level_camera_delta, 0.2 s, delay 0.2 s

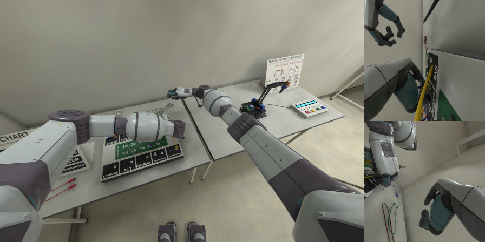R -86 590 709, -78 57 27, -63 -71 -32, 5, tips 24 40 133, 27 77 136, 9 54 93. L -187 678 516, -81 58 6, -3 6 -100, 0, tips 22 -45 132, 27 -70 137, 9 -56 79. Base. Head 0 51. Camera 740, 0 77 63, 100 0 0

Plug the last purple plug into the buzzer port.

R500501502500500500500i500500500m500500499 L499512500499500500501t504482491i504520487m500500500 B500500500 E500499
